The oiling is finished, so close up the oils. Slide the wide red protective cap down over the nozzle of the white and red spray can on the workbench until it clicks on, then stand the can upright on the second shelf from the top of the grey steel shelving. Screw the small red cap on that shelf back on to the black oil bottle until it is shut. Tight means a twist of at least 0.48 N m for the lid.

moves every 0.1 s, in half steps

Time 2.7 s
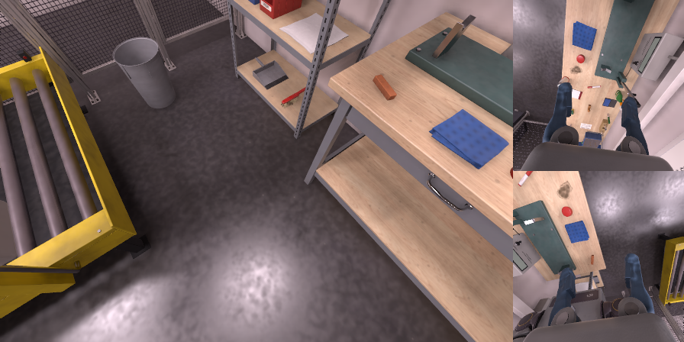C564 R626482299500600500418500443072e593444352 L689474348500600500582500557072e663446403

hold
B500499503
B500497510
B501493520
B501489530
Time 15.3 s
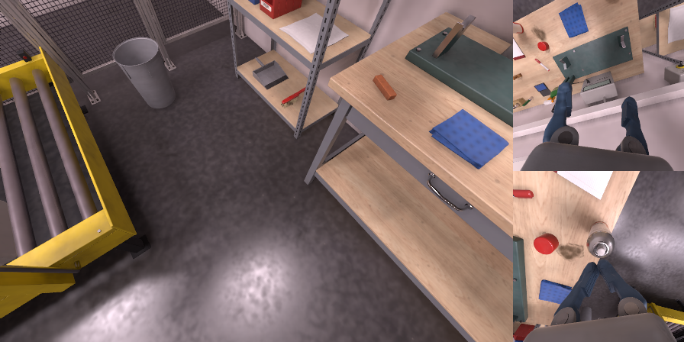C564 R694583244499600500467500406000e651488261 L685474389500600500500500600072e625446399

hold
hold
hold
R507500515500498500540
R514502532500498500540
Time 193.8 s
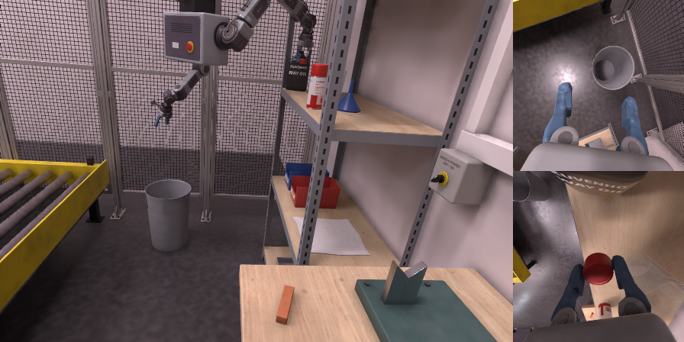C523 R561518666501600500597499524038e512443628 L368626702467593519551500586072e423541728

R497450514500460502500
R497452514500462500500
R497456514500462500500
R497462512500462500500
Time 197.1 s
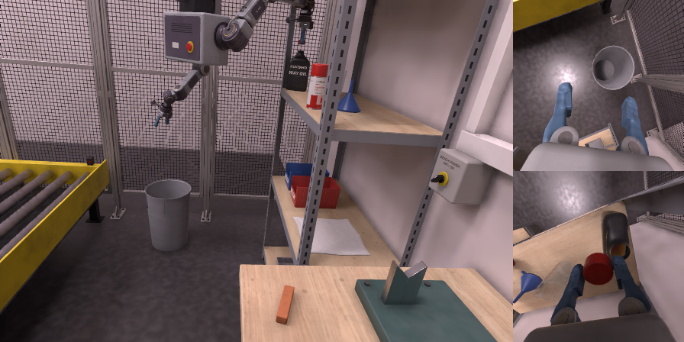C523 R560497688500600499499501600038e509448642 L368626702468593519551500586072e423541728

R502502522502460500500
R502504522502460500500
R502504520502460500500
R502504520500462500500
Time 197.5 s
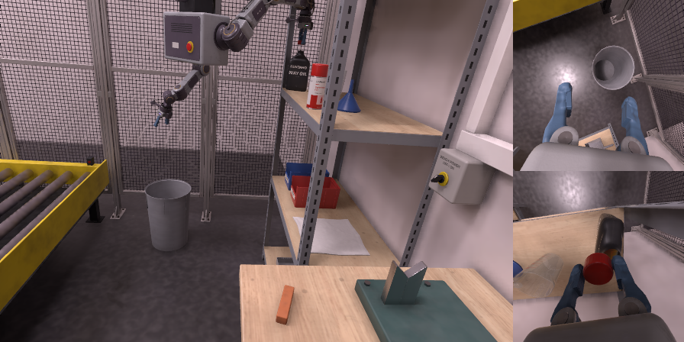C523 R560497692500600500476500597038e511450644 L368626702468593519551500586072e423541728

R504504518500462500500
R504506518500462500500
R502510518500460500500
R503512516500462500500
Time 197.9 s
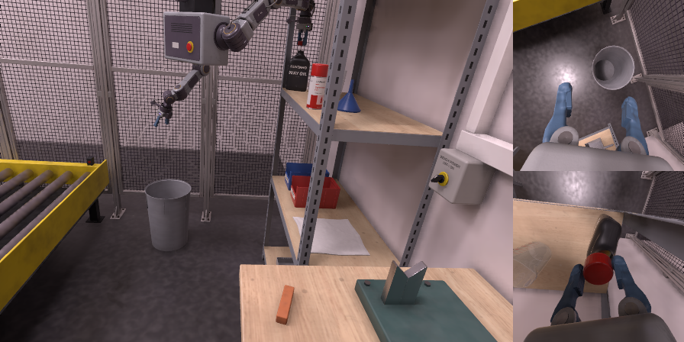C523 R561498695500600500455500589038e514453646 L368626702468593519551500586072e423541728

R503514516500466500500
R503512512500472500500
R503510510502478500500
R503506506502484500500
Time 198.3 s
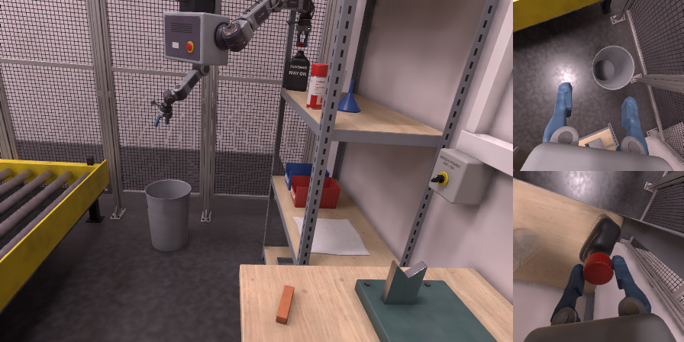C523 R561500698500600500440500580038e515456648 L368626702467593519551500586072e423541728

hold
hold
hold
R500504500
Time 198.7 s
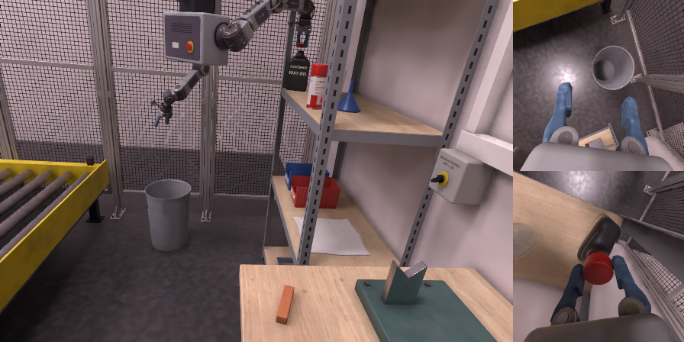C523 R561501698500600501437500577038e516457648 L368626702467593519551500586072e423541728

R500508500
R502512500
R502512500
R502516498
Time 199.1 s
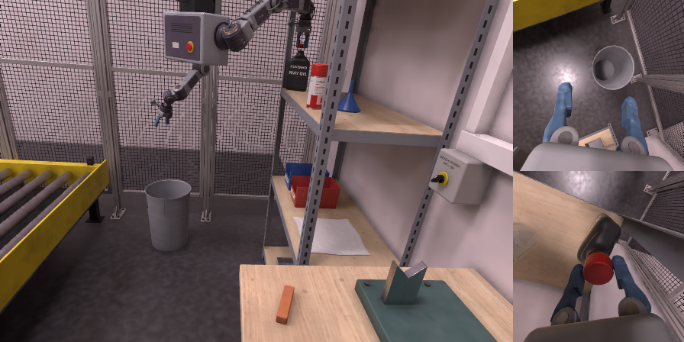C523 R562502698500600500437500578038e516457648 L368626702468593519551500586072e423541728

R500520498
R500518498
hold
hold
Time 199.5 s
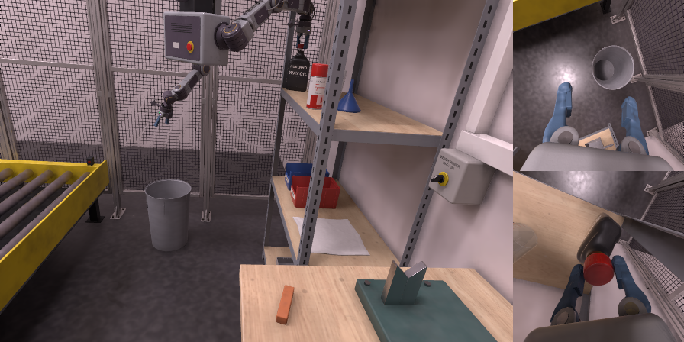C523 R562502698501600500437500578038e516457648 L368626702468593519551500586072e423541728

hold
R500506500
R500498500
R500496500506500503500
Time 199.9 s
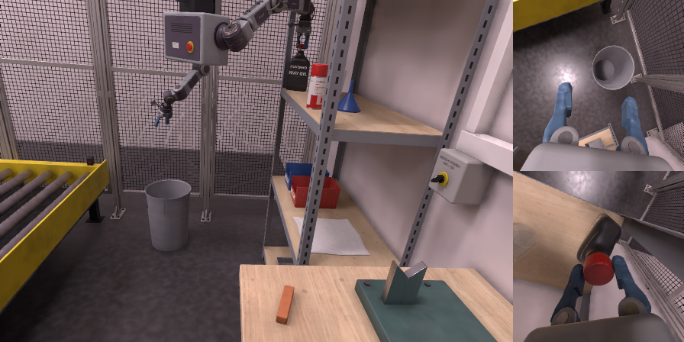C523 R562502698500600501437500578038e516457648 L368626702467593519551500586072e423541728

R500494500510500505500
R502492500514500505500
R502492500514500505500
R500494500510500505500
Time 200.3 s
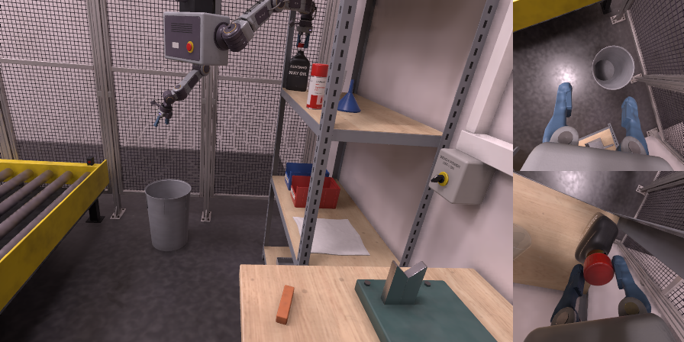C523 R562501698497600507437493577038e517456646 L368626702468593519551500586072e423541728

hold
hold
hold
R502502500
R502504500
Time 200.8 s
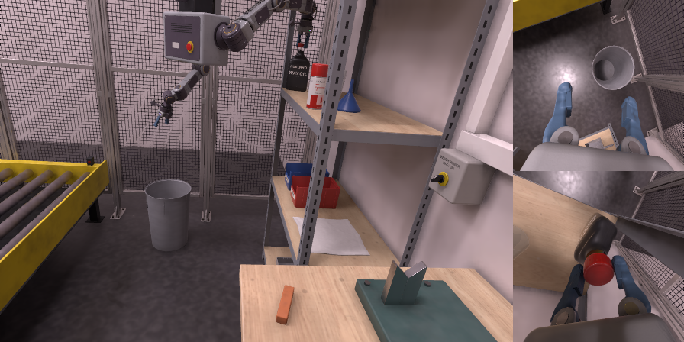C523 R562501698496600509437491577038e517456645 L368626702467593519551500586072e423541728

R500508500
R500508500
R500508498
R500506498
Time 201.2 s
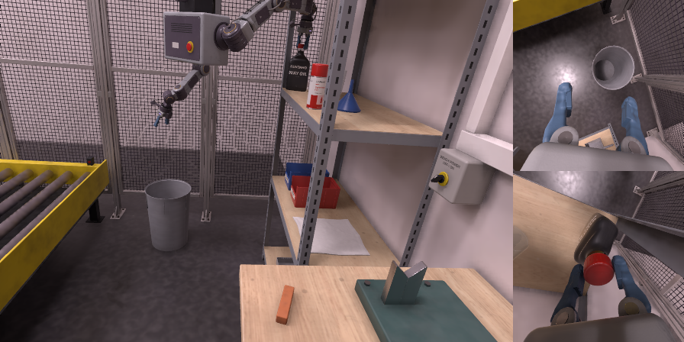C523 R562502698496600509437491577038e517456645 L368626702467593519551500586072e423541728

hold
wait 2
R500502500
R500504502
hold
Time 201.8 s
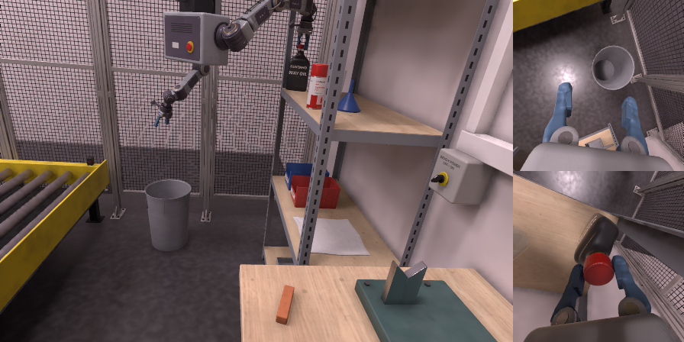C523 R562503698496600509437491577038e517456645 L368626702467593519551500586072e423541728

R500504502
R500504500
R500504500
R500504500
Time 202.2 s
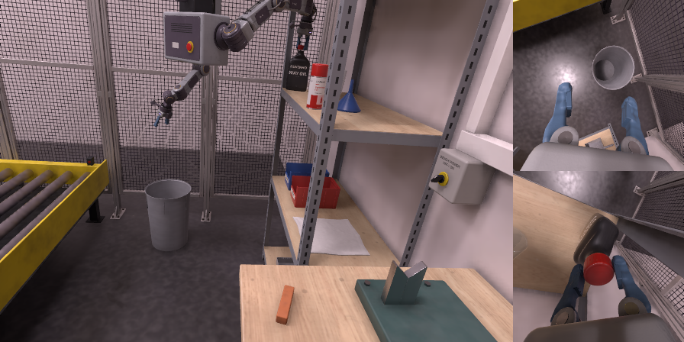C523 R562503698496600509437491577038e517456645 L368626702467593519551500586072e423541728

hold
hold
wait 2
R500502500
R500504500
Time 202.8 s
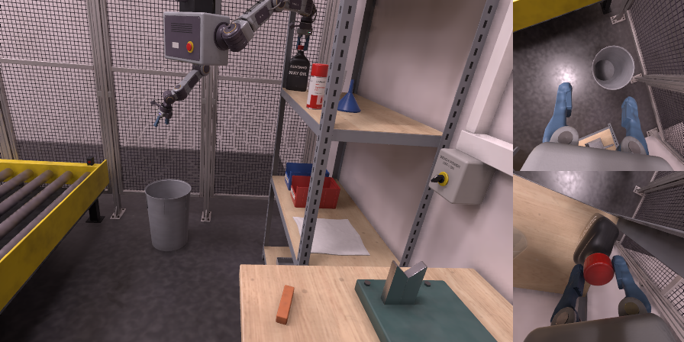C523 R562504698496600509437491577038e517456645 L368626702467593519551500586072e423541728

R500506498
R500506498
R500506498
hold
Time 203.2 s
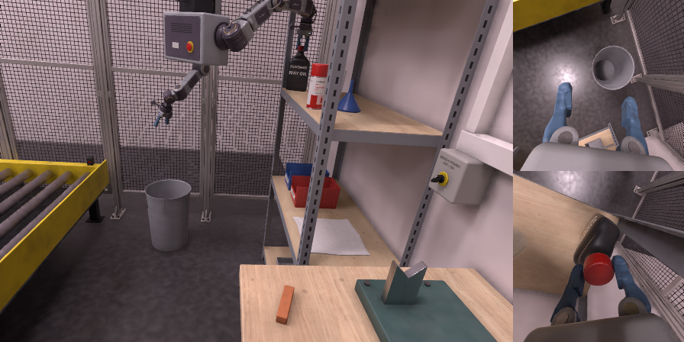C523 R562505698496600509437491577038e517456645 L368626702467593519551500586072e423541728

hold
hold
hold
R500502502
R500504502
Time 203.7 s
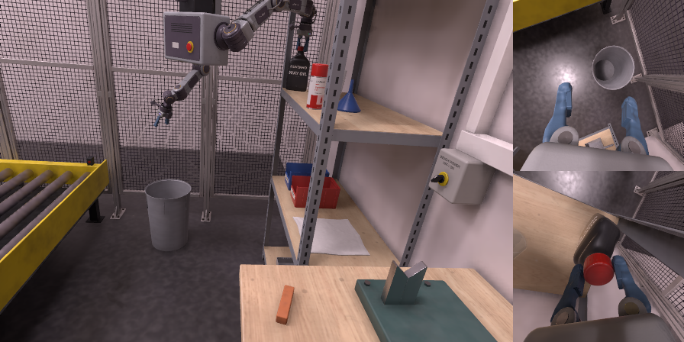C523 R562505698496600509437491577038e517456645 L368626702467593519551500586072e423541728

hold
R500504500
R500504502
R500506502
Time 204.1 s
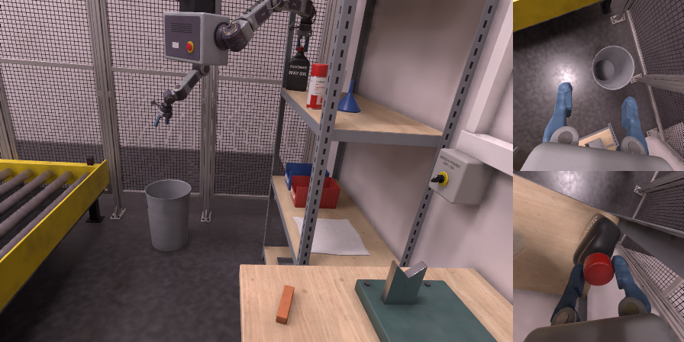C523 R562506698497600508437491577038e517456646 L368626702467593519551500586072e423541728

hold
hold
hold
R500502500
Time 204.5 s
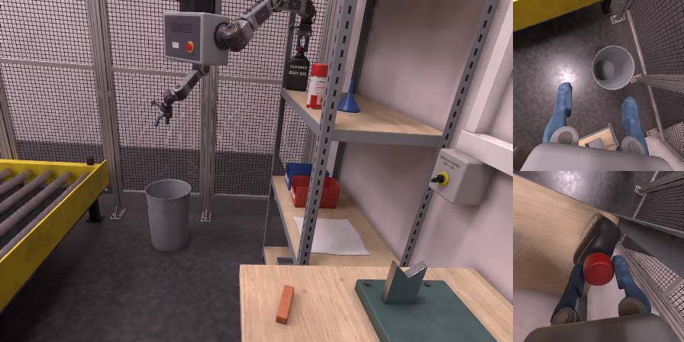C523 R562506698497600508437491577038e517456646 L368626702468593519551500586072e423541728

R500500500502500500514
R500500500502500500510
hold
hold
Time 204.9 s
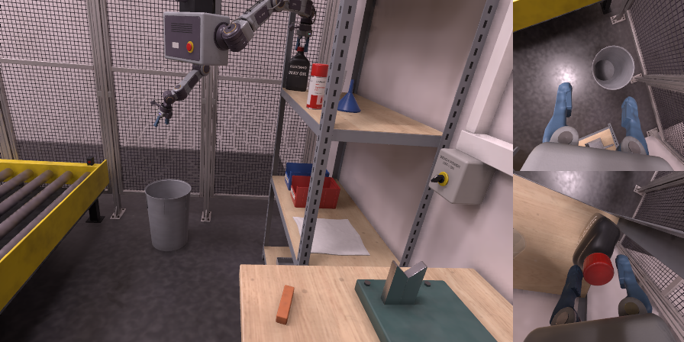C523 R562506698497600509437491577048e517456645 L368626702467593519551500586072e423541728

R500498500
R500498498494500497500
R498496498490500495500
R496494498486500495500
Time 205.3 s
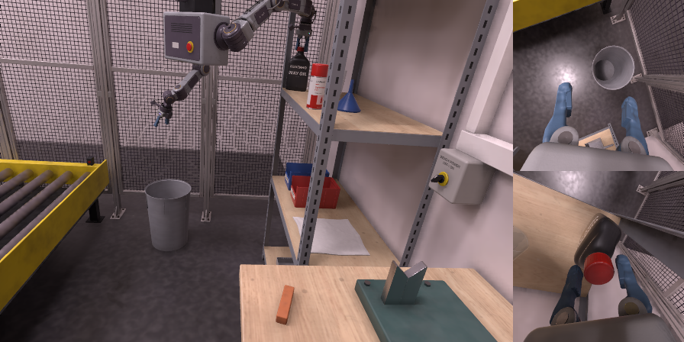C523 R562505698498600506437494577048e516456646 L368626702467593519551500586072e423541728

R496494498486500495500
hold
R500498498494500497500
hold
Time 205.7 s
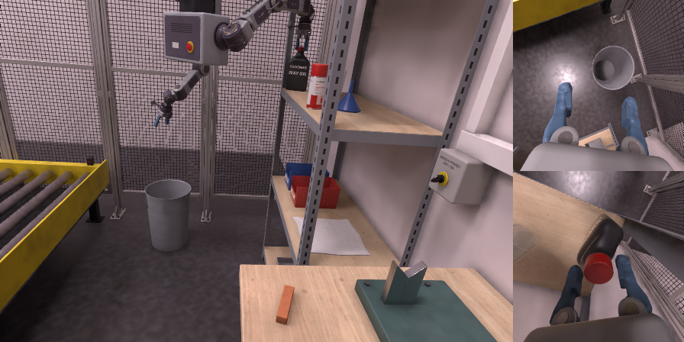C523 R561505697500600501437500578048e515456648 L368626702467593519551500586072e423541728

R500500500
hold
hold
R500500500500500500485
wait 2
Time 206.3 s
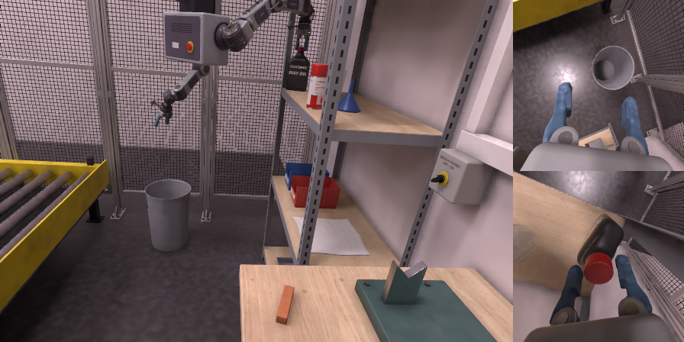C523 R561505697500600500437500578047e515456648 L368626702467593519551500586072e423541728

hold
hold
hold
hold
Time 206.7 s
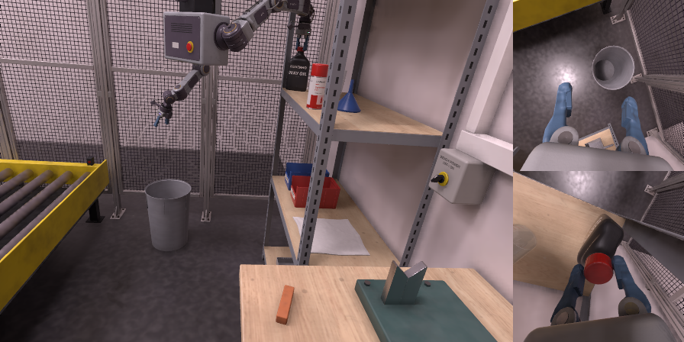C523 R561505697500600500437500578038e515456648 L368626702467593519551500586072e423541728

R500500500500500500495
R500502500
R500504500
R500506500500506500500
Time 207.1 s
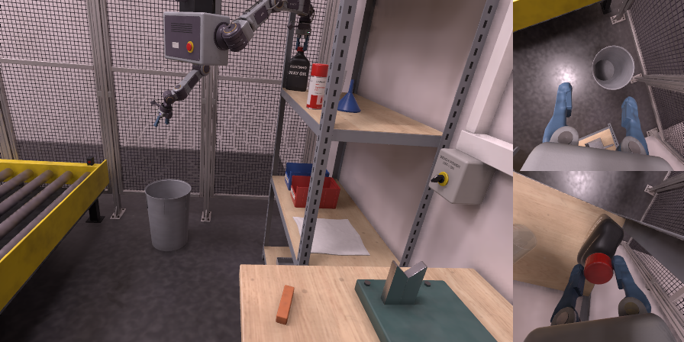C523 R561505697500600500437500578038e515456648 L368626702468593519551500586072e423541728

R500506500500518500500
R500506500500534500500
R500508500500548500500
R500508500500560500500
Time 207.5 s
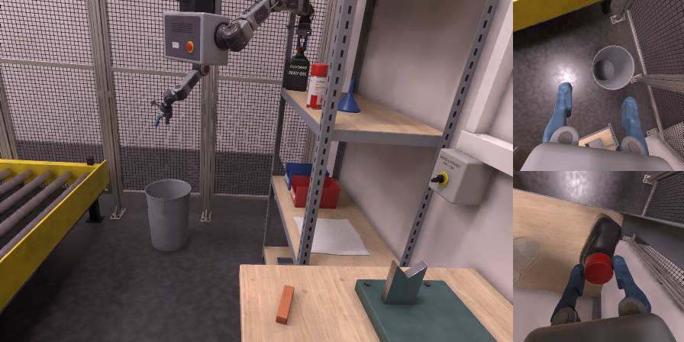C523 R561505697500600500453500588038e515456648 L368626702468593519551500586072e423541728

R500508500500568500500
R500506500500572500500
R500506500500572500500
R500506500500572500500
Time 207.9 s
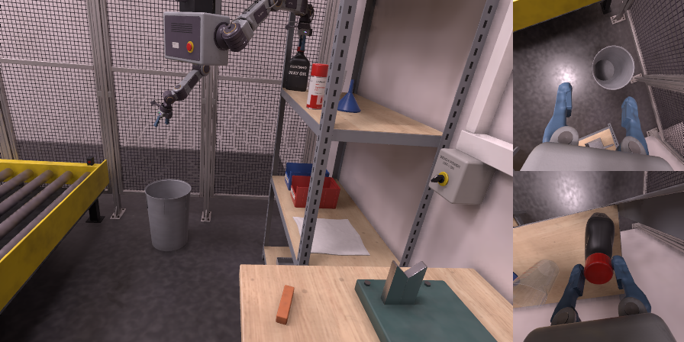C523 R561505697501600500492500600038e514455648 L368626702468593519551500586072e423541728

R500506500500572500500
R500506500500574500500
R500506500500574500500
R500506500500574500500
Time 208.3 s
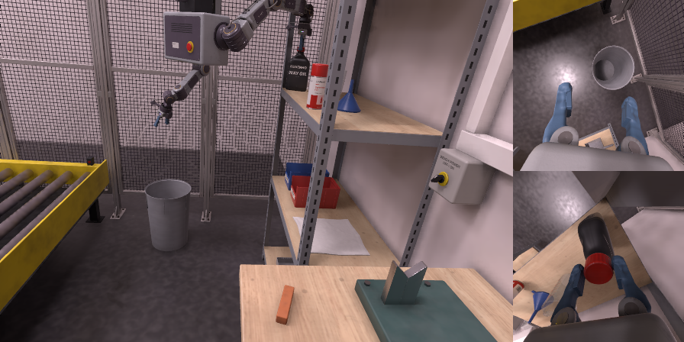C523 R561505697501600500533500594038e513455649 L368626702468593519551500586072e423541728

R500506500500574500500
R500506500500574500500
R500506500500572500500
R500506500500572500500
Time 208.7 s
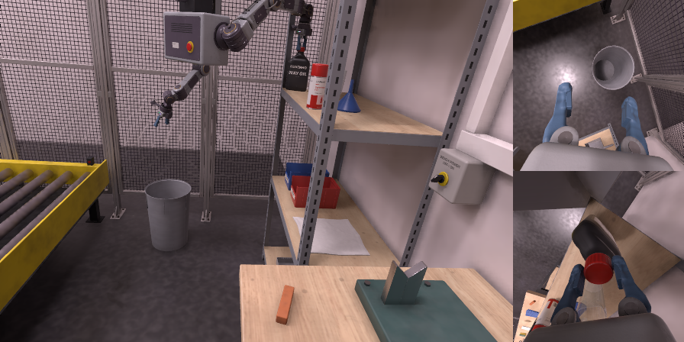C523 R561505697500600500568500573038e512455649 L368626702468593519551500586072e423541728

R500506498500570500500
R500506498500562500500
R500506498500550500500
R500506498500534500500
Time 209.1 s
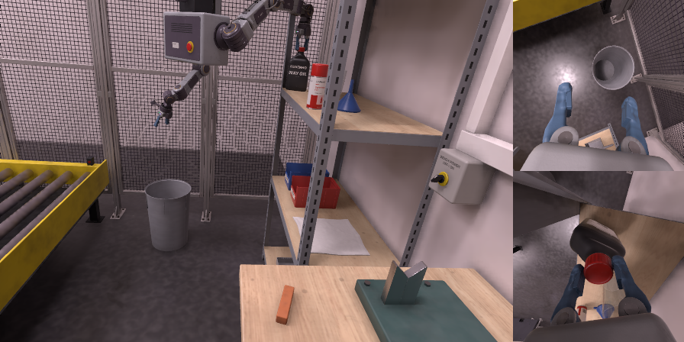C523 R561505697500600500589500546038e512455650 L368626702468593519551500586072e423541728

R500506500500520500500
hold
hold
hold
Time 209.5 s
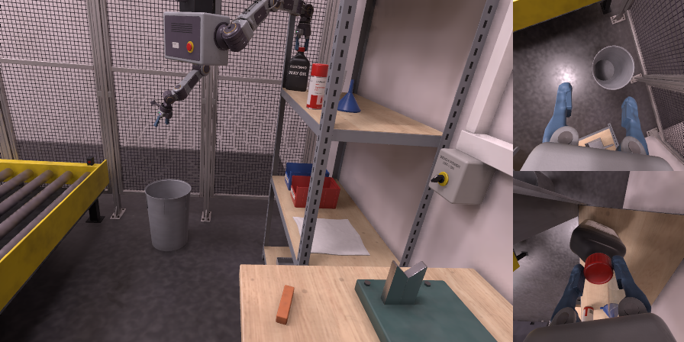C523 R561505697500600500591500541038e512455650 L368626702468593519551500586072e423541728

R500506498500512500500
R500506498500524500500
R500506498500542500500
R500506500500556500500e501512512
